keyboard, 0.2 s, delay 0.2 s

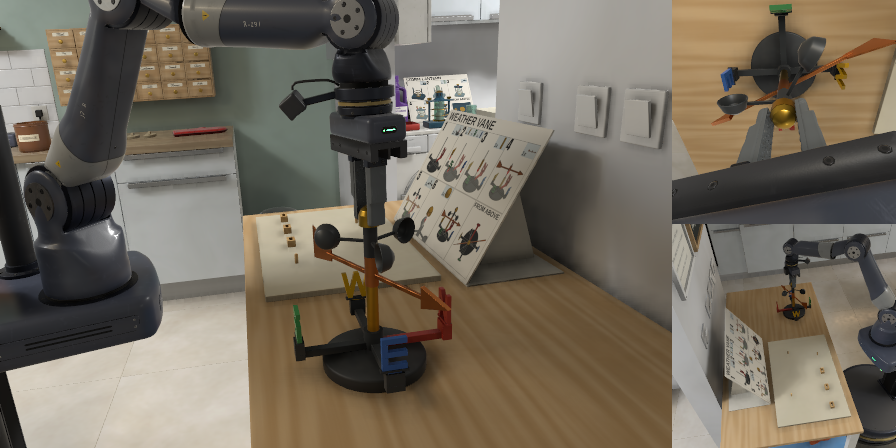R 31 185 629, 1 100 0, -41 0 91, 26. Base. Camera 399, -2 30 95, 100 5 0

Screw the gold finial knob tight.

> e9 z14
